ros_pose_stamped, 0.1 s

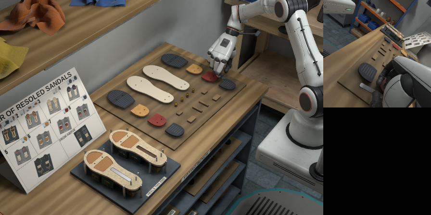R 566 -209 852, 0 -1 -100, -2 100 -1, 6, tips 24 47 155, 25 87 157, 9 62 105, -14 58 94, -30 56 84. Base. Camera -232 1343 2130, 45 -60 -66, -79 -61 2
pose: {position: {x: 0.5661, y: -0.2093, z: 0.8518}, orientation: {x: 0.011, y: -1.000, z: 0.004, w: 0.001}}
gripper: {position: 0.0064}
thumb: {thumb_x: 0.0243, thumb_y: 0.0466, thumb_z: 0.1550}
index: {index_x: 0.0253, index_y: 0.0869, index_z: 0.1568}
middle: {middle_x: 0.0092, middle_y: 0.0616, middle_z: 0.1051}
ring: {ring_x: -0.0139, ring_y: 0.0576, ring_z: 0.0937}
little: {little_x: -0.0301, little_y: 0.0558, little_z: 0.0842}
base: {forward: 0.0000, left: 0.0000, turn_left: 0.000}

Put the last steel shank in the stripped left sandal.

pose: {position: {x: 0.5649, y: -0.2090, z: 0.8361}, orientation: {x: 0.011, y: -1.000, z: 0.007, w: 0.000}}
thumb: {thumb_x: 0.0244, thumb_y: 0.0465, thumb_z: 0.1549}
index: {index_x: 0.0252, index_y: 0.0870, index_z: 0.1568}
middle: {middle_x: 0.0087, middle_y: 0.0620, middle_z: 0.1056}
ring: {ring_x: -0.0139, ring_y: 0.0576, ring_z: 0.0938}
little: {little_x: -0.0299, little_y: 0.0557, little_z: 0.0837}
base: {forward: 0.0000, left: -0.0001, turn_left: 0.000}
